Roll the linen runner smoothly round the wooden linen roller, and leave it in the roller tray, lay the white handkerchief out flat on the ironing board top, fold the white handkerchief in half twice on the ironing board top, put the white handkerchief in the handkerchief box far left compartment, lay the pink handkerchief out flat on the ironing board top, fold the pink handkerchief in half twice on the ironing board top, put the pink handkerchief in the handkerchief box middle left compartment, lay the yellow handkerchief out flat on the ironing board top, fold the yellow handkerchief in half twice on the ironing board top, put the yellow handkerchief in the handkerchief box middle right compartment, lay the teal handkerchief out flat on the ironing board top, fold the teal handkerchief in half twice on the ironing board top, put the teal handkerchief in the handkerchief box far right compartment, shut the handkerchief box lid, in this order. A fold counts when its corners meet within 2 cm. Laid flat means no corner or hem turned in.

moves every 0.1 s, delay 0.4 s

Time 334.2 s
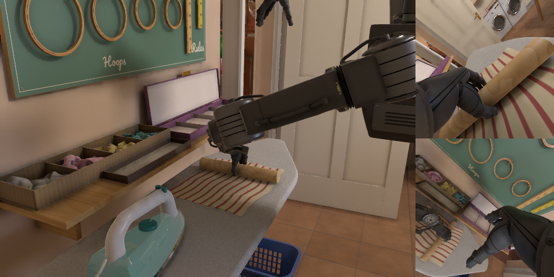C517 R548497532500600500413500550081t513490603i518589604m503589605r489590602l476588586e642451536 L524613530503599515451515414048t512491605i518430606m503430605r490430602l477427592e516548436

hold
hold
Ll500499500
hold
hold
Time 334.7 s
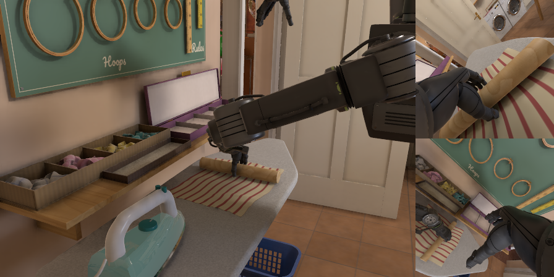C517 R548497531500600500413500550081t513490603i518589604m503589605r489590602l476588586e642451536 L524613530503599515451515414057t512496605i518426606m503426605r490425602l477424591e515548436

L500486499498501499500
L501473499496501499500
L501467500494501499500
L503470500493500500500t500498500i500502500m500502500r500502500l500502500
L511479502493500500500t500496500
L521488504494500501500t501483499i500508500m500505500r500504500l500503500
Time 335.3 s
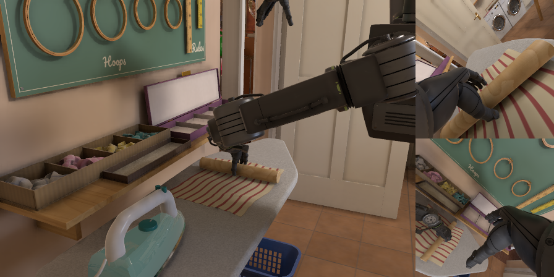C517 R548497532500600500413500550081t513490603i518589604m503589605r489590602l476588586e642451536 L524611530504599515451515414058t512496605i518426606m503425605r490425602l477424591e515548436

L535494507495500502500t500497500i500503500e503482517
L544496511496500503500t500492500i500505500m500504500r500505500l499502499e506481522
L549498512495500503500t500503500i500501500m500503500e509481526
L547499513496500502500t500501500i500502500r500502500l499497499e511485527
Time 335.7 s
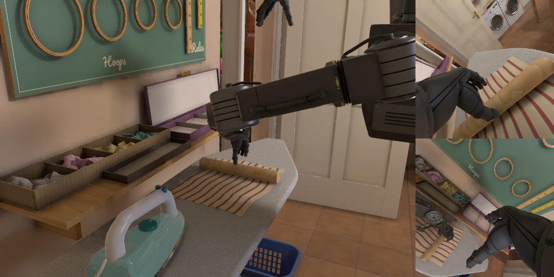C517 R548497531500600500413500550081t513490603i518589604m503589605r489590602l476588586e642451536 L526602531504600507450508413050t513491605i518429606m503428605r490427602l478429593e513540438

L539503511497500502500t500502500m500502500r500502500l500500499
L530507510498500501500t500499500i500502500m500502500r500502500l500502500
L521515509t500495500i500503500
L516519509t500499500i500501500l500501500
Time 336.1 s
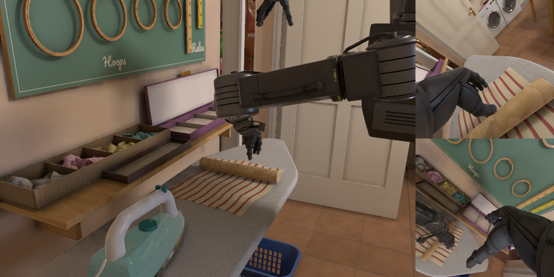C517 R548497531500600500413500550081t513490603i518589604m503589605r489590602l476588586e642450536 L538601534501600503450503413042t513487605i518432606m503432605r490432602l477431592e514535443

L511517506m500501500
L506511504e507512503
hold
hold
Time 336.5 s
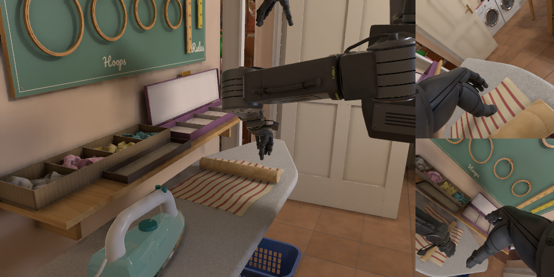C517 R548497532500600500413500550081t513490603i518589604m503589605r489590602l476588586e642451536 L547603537500600500450500413039t513486605i518435606m504434605r490433602l477432592e518533450

hold
hold
hold
hold
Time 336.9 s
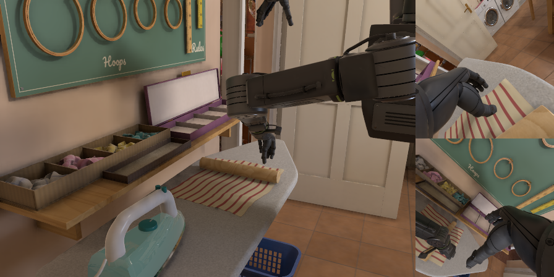C517 R548497532500600500413500550081t513490603i518589604m503589605r489590602l476588586e642451536 L549607539500600500450500413040t513487605i518434606m504434605r490434602l477432592e521537452

hold
R503499500498501501500
R505498503493502502500
R508496507487504504500e514509510
R511494512480505507500e521514515
R515492515474507509500e528520518
R517489518467508512500e533528524
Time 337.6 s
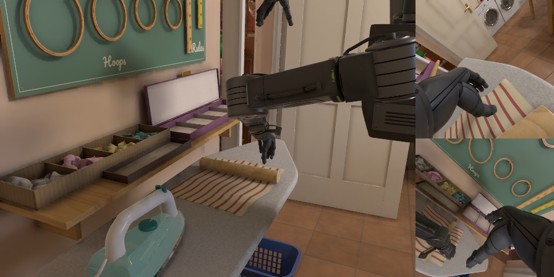C517 R548497532500600499413500550081t513490603i518589604m503589605r489590602l476588586e643451536 L549607539500600500450500413040t513487605i518434606m504434605r490434602l477432592e521538452

R519487520460508515500e537537528
R519484522454508518500e539546532
R519482525447507522500e538556535
R518480528442506524500e535567537
